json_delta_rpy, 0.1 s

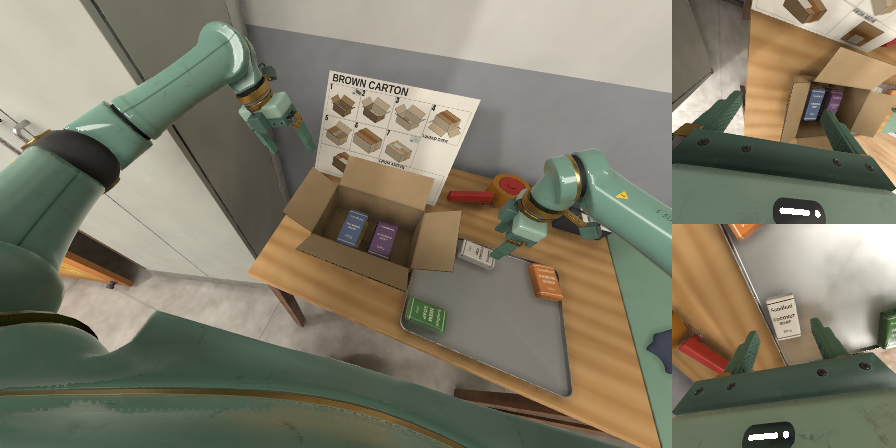R 494 -291 102, 0 0 -100, -97 25 0, 72. L 562 239 216, 9 -36 -93, -18 -92 34, 110. Base. Camera 135 17 582, 54 14 -83, 25 -97 0

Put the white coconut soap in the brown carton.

{"right": {"position": {"x": 2.1, "y": 3.7, "z": -16.1}, "rotation": {"roll": 0.1, "pitch": -0.4, "yaw": 0.4}}}
